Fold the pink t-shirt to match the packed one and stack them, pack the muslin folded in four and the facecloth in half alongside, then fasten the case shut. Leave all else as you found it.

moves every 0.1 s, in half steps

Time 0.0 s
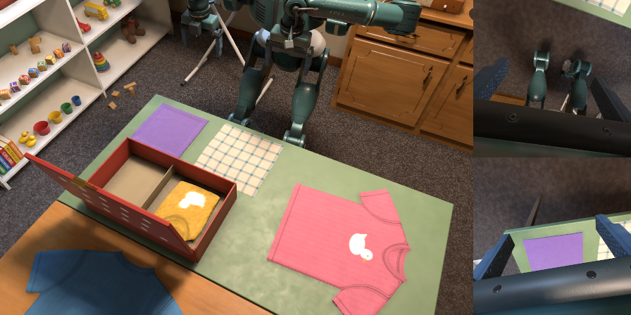C552 R469689508500600499592500460110e421645566 L537681473500600500408500539110e611639475

hold
B501501500
B502503500
B505507500
B507510500
B510514500
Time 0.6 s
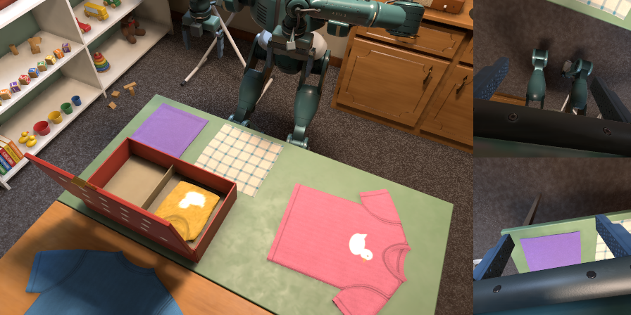C552 R471689506500600499592500460110e423645563 L539681471500600500408500540110e612639472

B512517500
B514520500
B516522500
B518525500
B520528500
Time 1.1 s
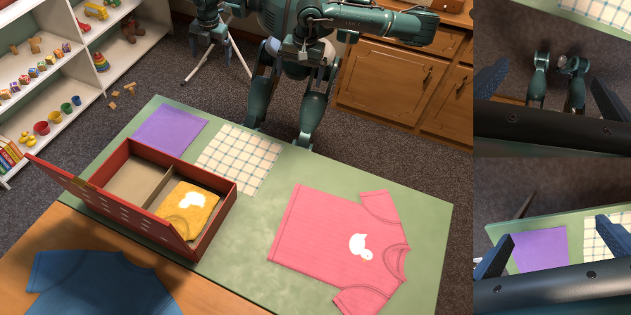C552 R478689494500600499592500460110e430645551 L545681459500600500408500540110e619639460

B522530500
B523532501
B524534501
B526536500
B527537500
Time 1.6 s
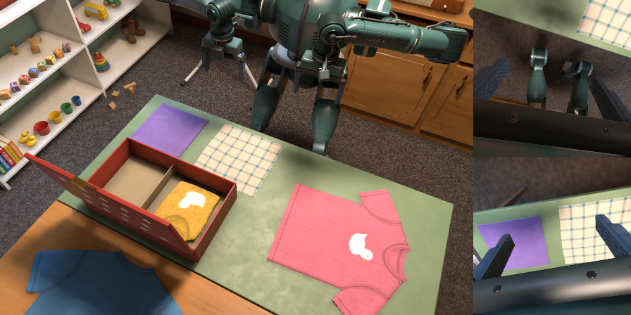C552 R489689475500600499592500460110e441645532 L557681440500600500408500539110e631639441

B527538500
B527539500
B528540500
B529539500
B528539500
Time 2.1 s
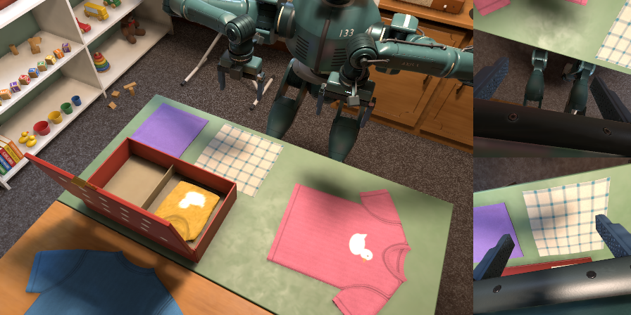C552 R502689452500600499592500460110e454645510 L570681418500600500408500539110e644639419

B528539500
B527538501
B527537501
B526536500
B525535500
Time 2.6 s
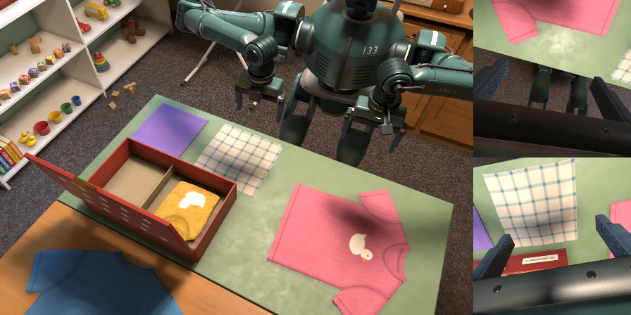C552 R515689431500600499592500460110e467645488 L583681396500600500408500539110e657639397

B523533500
B522531500
B520528500
B519526500
B517523500
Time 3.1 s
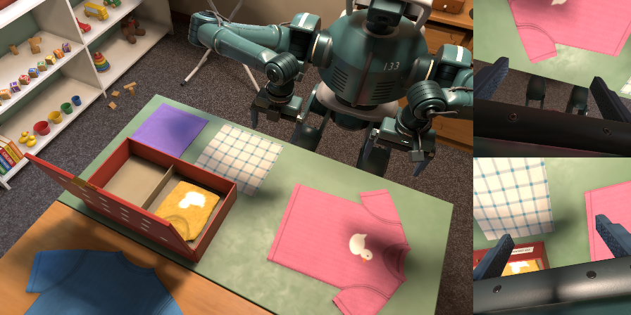C552 R525689414500600499592500460110e477645471 L593681379500600500408500539110e667639380

B515521500
B512518500
B510514500
B508511500
B506508500
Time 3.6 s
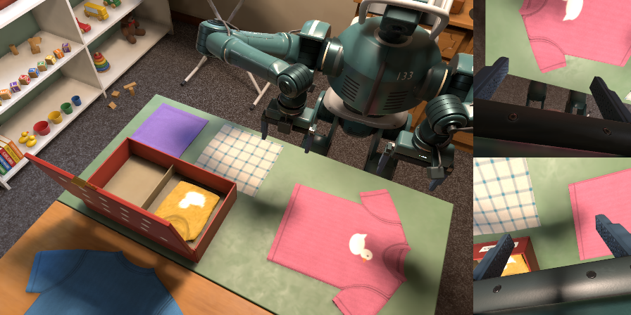C552 R531689404500600499592500460110e483645461 L599681370500600500408500539110e673639371

B503505500
hold
hold
hold
hold
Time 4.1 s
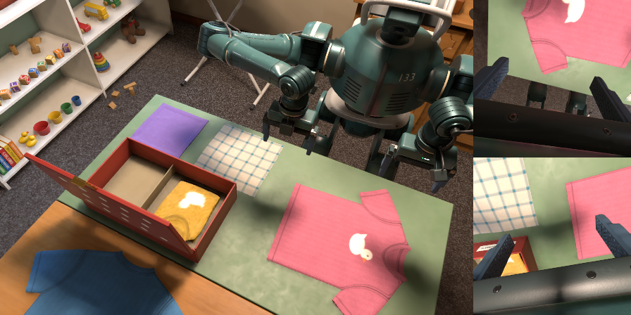C552 R532689403500600499592500460110e484645460 L600681369500600500408500539110e673639370

R501504496500504500500 L501504496500504500500
R499506492500508500497 L499508492500508500497
R499508489500510500500 L498510490500510500500
R499510489500512500496 L498512490500512500497
R498510486500512500500 L499512489500512500500
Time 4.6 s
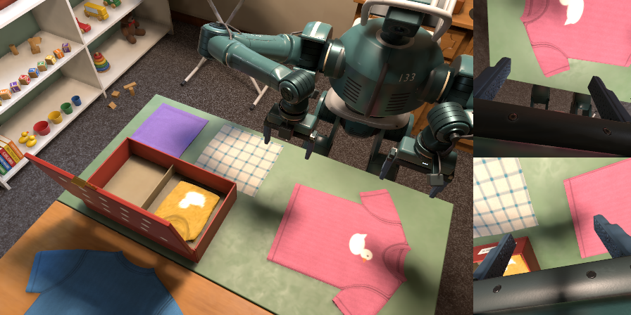C552 R532691401500600499589500454105e484646459 L599683367500600500411500546105e673640369

R498512483500514500497 L498514486500514500500
R498514483500516500500 L500516484500516500500
R499514482500518500496 L498518483500518500494
R498516478500520500500 L498520480500520500500
R497518475500522500497 L498522478500522500496
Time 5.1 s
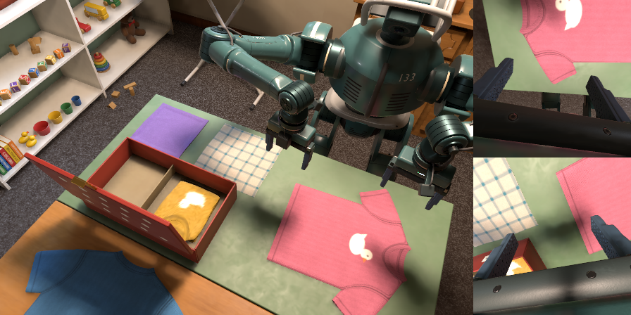C552 R531694396500600500580500441098e485646455 L599687362500600500420500559099e673644367

R498520473500526500500 L498524478500524500500
R498522470500528500495 L497528475500528500496
R497524469500530500500 L497530472500530500500
R496526466500532500495 L497532469500532500495
R498528465500532500500e513500477 L497534469499534502500e498516493
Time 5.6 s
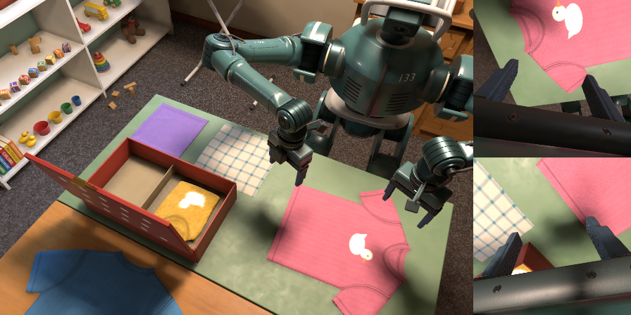C552 R530700388500600500562500421085e487648449 L598695355500600500438500578086e672649365

R497528462499534502494 L498534468499534502494
R497528462499536502500 L496536466500534500500
R497530462500536500495 L496536466500536500495
R496530461500536500500 L495536465500538500500
R496530461498536499495 L496536466499538502495
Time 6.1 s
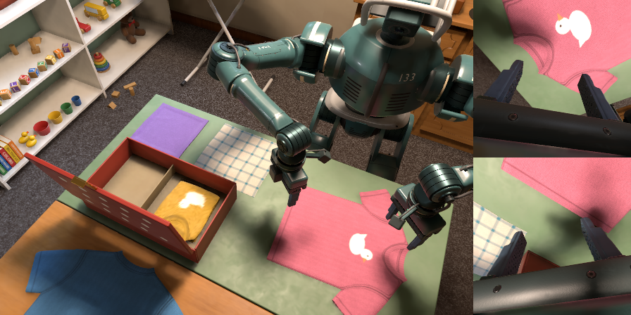C552 R529708377500600500533500405074e491650442 L597704346500600500467500595075e670655363

R496530461498536499500 L496536466499536502500
R496530463500536500496 L496536466498534499495
R499526463500534500500 L495534468498534499500
R498526465500532500496 L497532469500534500496e490512497
R498524468499530502500 L497530472500530500500
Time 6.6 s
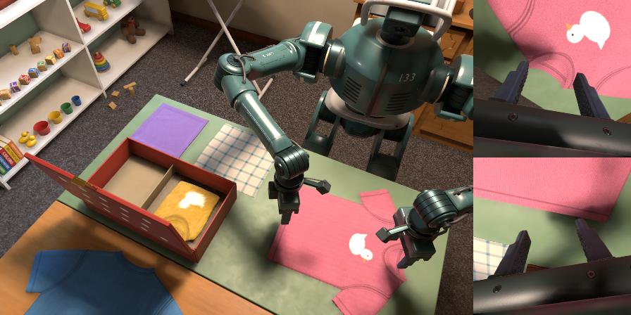C552 R528716367500600500500500400061e496653435 L596714337500600500500500600061e667660362

R498524470499528502496 L498528473500528500497
R497522472500526500500 L497526475499526502500
R497518475500524500500 L498524478499524502497
R498516478500522500500 L498520480500522500500
R498514480500518500496 L498518483500518500500
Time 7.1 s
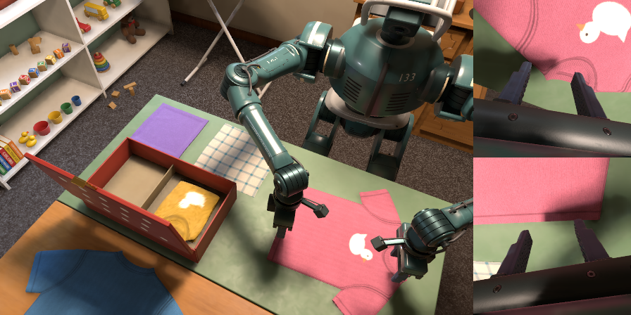C552 R528722360500600500476500403057e500657429 L596721330500600500523500597055e664664361

R499514482500516500500 L498518483500516500500
R498514483500514500500 L498516486500514500497
R498512486499512502500 L499512489500514500500
R500510487499512502497 L499512489498512499500
R499508489500512500500 L499510489497510500500
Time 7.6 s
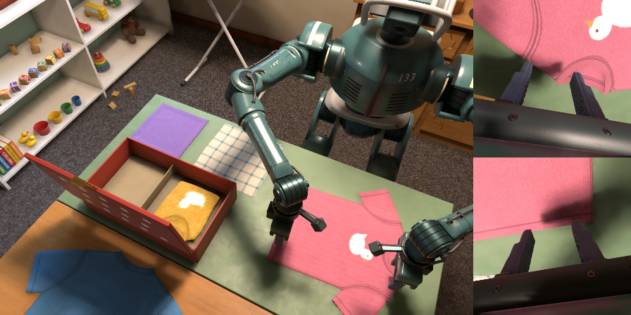C552 R527725356500600500464500407050e503659426 L596725327500600500536500593052e662667361

R498506490500510500500 L499508492500510500500
R499504494 L499504494
hold
hold
hold
R500502500 L500504500
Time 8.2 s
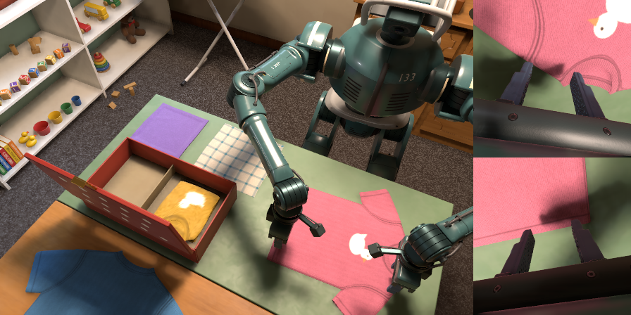C552 R527726355500600500460500408050e504659425 L595726326500600500540500591052e661667361

R500506500 L500506500
R499510502 L500510500
R499512502 L502512501
R500516500 L502516501
R500518500 L503520500
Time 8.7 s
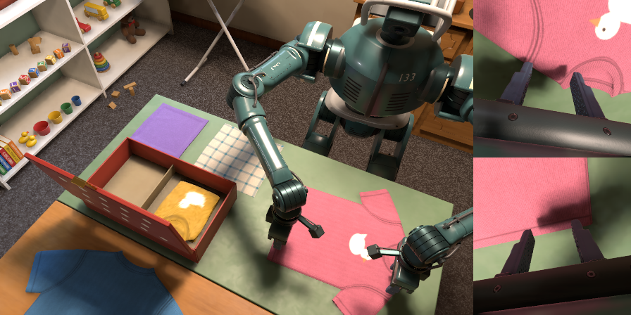C552 R527729355500600500460500408050e504661425 L595729326500600500540500591052e661669361

R500522500 L503522500
R500522500 L502522501e500502500
R500522500 L500522500
R500520500 L500518500
R500518500 L502518501
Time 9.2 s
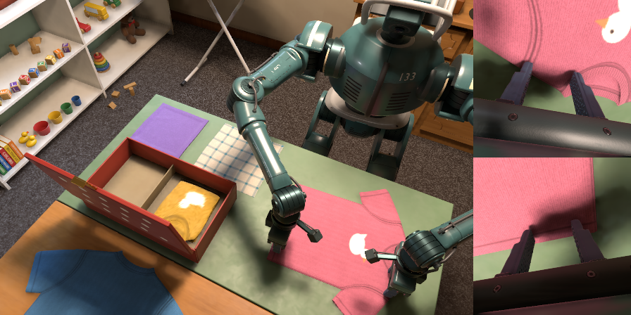C552 R527734355500600500460500408050e504663424 L596734326501600500540500592052e661670361

R500512500 L500514500
R499510502 L500510500
R499508502 L500506500499500502497
hold
hold
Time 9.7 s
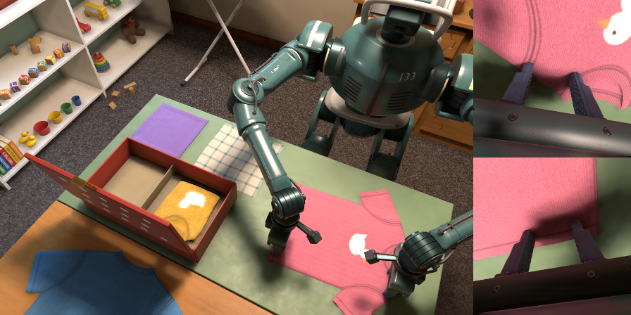C552 R527737355500600500460500408050e504665424 L596736326500600500540500592049e662671361

hold
hold
hold
R500504500501500498492 L500506500500500500494
hold
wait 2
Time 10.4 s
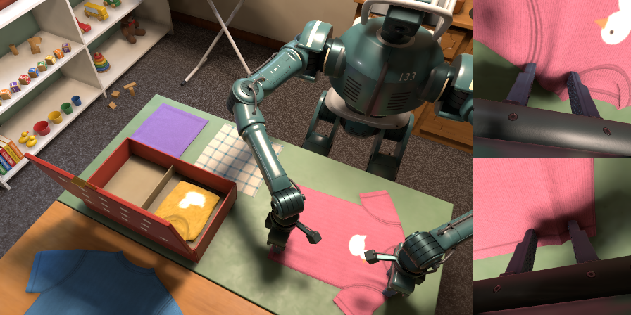C552 R527737355500600500460500408043e503665424 L596736326500600500540500591043e662671361

R500502500500500500496 L501506498500500500495
hold
hold
hold
R500504500500500500494 L500506500500500500494
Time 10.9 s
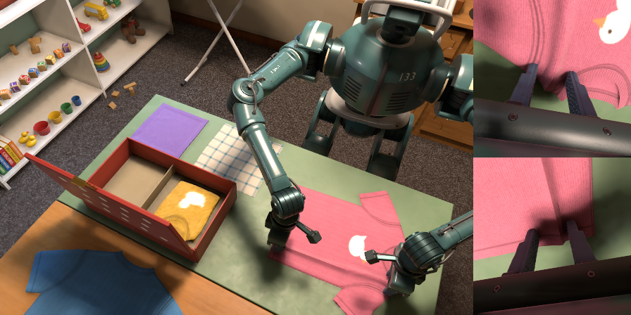C552 R527737355500600500460500408035e503665424 L596736326500600500540500591034e662671361

hold
hold
hold
R500502500503500500495 L501506498500500500495
hold
R500504500500500500500
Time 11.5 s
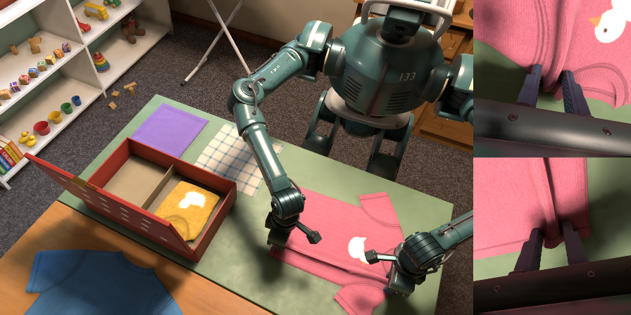C552 R527737355500600500460500408028e504665424 L596736326499600500540500591028e662672361

hold
R500502500500500500494 L500506500498500499494
hold
hold
hold
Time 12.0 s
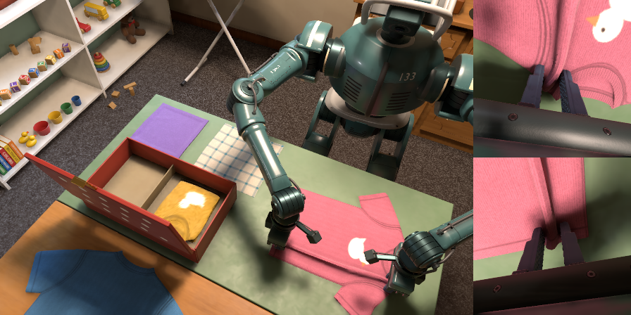C552 R527737355500600500460500408023e503665424 L596736326500600499540501591022e662671361

R500504500500500500495 L501506498501500498495
hold
L500506500500500500500
hold
R498502499501500498494 L501506498500500500495
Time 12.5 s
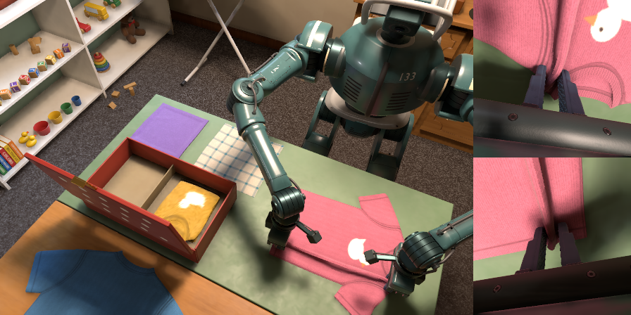C552 R527737355500600500460500408014e503665424 L596736326500600500540500591014e661671361

hold
hold
hold
R500504500500500500495 L500506500500500500493
L500506500500500500493
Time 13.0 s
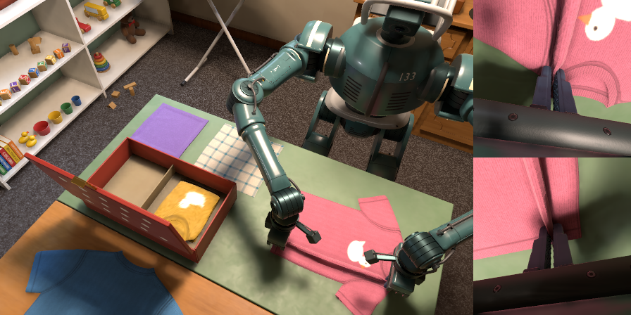C552 R527737355501600500460500408006e503665424 L596736326500600500541500591005e661671360

R500502500500500500503
L503506500500500500503
R498504499500500500495 L503506500500500500495
hold
hold
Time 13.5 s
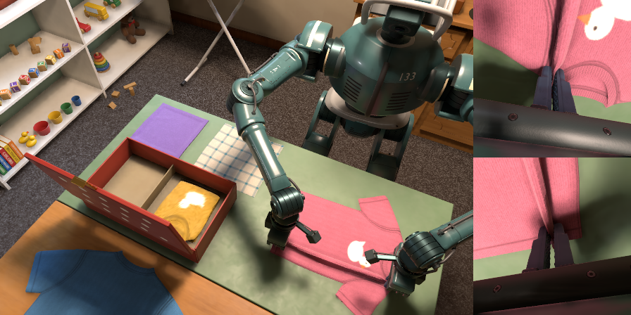C552 R527737355501600500460500408007e503665424 L596736326499600500541501591004e662672361

hold
hold
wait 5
R500498500 L501500498
R500490500 L501494498
R500484500 L500488500
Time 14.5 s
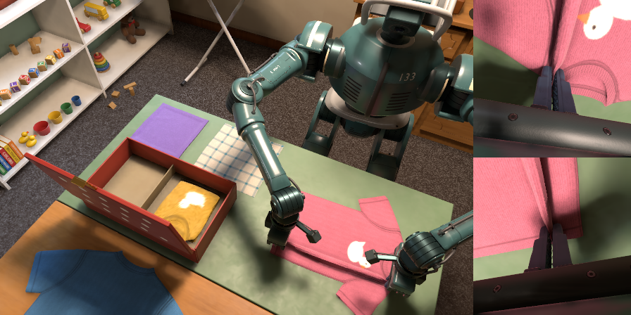C552 R527735355501600500460500408004e503664425 L596735326500600500541500591004e662671361

R500480500 L500480500
R500476500 L500474500
R501472498e504478501 L498472499
R500466497 L498468499
R498462499 L498462499
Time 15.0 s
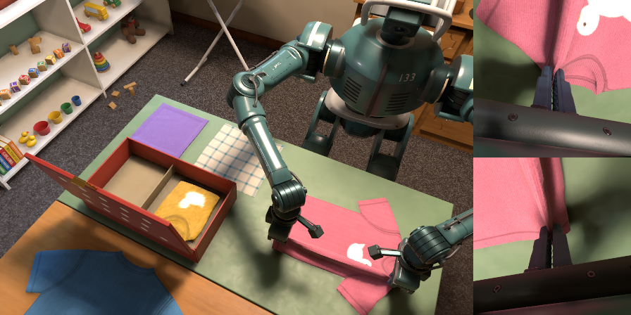C552 R527728355501600500460500408004e503660425 L596728326500600500540500591004e662669361

R498458499499500502500 L500456497497500500500e503472503
R498456499497500503500 L500454497
R497450497495500503500 L498452496494500501500
R495450496493500502500 L494452495493500502500
R494452495492500504500 L492452494492500504500
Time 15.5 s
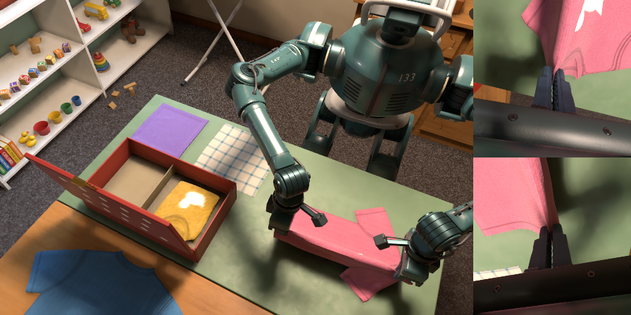C552 R526715354498600495460495408004e503654427 L595715325498600495540505591004e662662361

R492456494493500505500 L492454494492500504500
R491458495495500503500 L492458494493500502500
R491460495494500501500 L492462494495500503500
R492466494494500501500 L492466494495500503500
R494470495496500502500 L492470494496500502500
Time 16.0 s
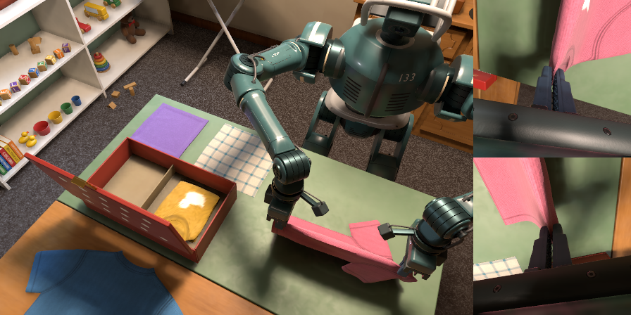C552 R524704352496599490460489409004e502649429 L593705323495599490540511591004e662658362

R494476495497500503500 L492476494496500502500
R495482496496500502500 L494480495
R497484497 L497484497497500500500
R497486497 L497486497497500500500e497486503
R497492497499500502500
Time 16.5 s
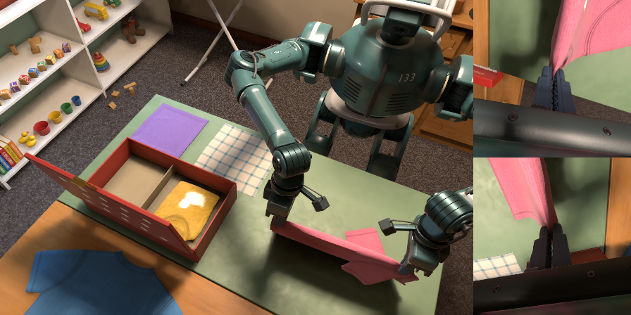C552 R523700352495599488460487409004e503647430 L592700322495599487540514591004e661655362

hold
hold
L500500500
hold
hold
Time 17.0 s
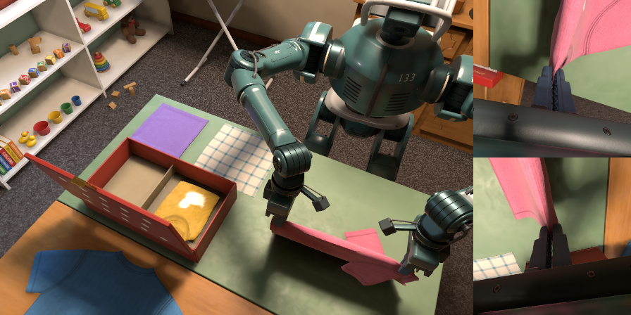C552 R523700352494599487460486409004e503647430 L591700322495599487540514591004e661655363

hold
hold
hold
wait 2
R498494499 L498494499
R498488499497500500500 L497488497497500500500
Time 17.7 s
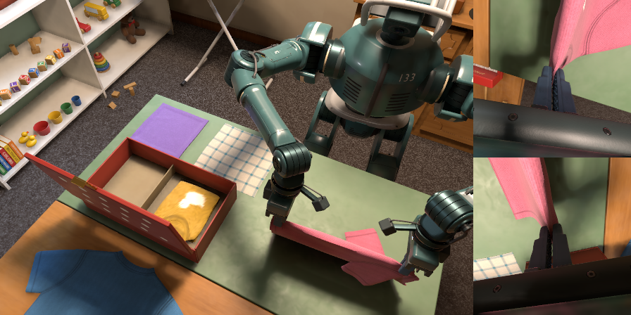C552 R523699351494599487460486409004e503647430 L591699322495599487540514591004e661655363

R497482497496500502500 L497482497496500502500
R495478496496500502500 L495478496496500502500
R495474493496500502500 L495474493496500502500
R495472493495500503500 L494472495495500503500
R492466494493500502500 L492466494492500504500
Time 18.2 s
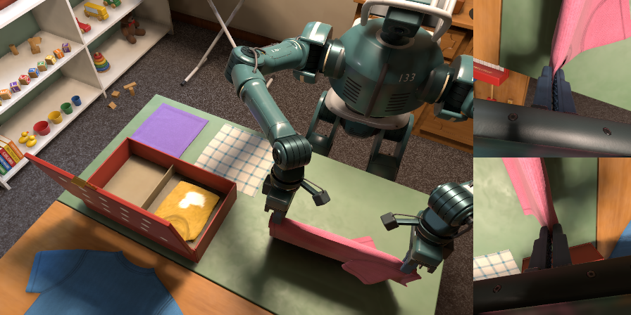C552 R522693350493598484461482410004e503644431 L590693321493598483540518590004e660652363

R491460492492500504500 L492460491492500504500
R488456490492500504500 L489456488492500504500
R487454487492500504500 L487452487492500504500
R488452486491500505500 L487452487490500502500
R487450484491500505500 L487450484490500502500
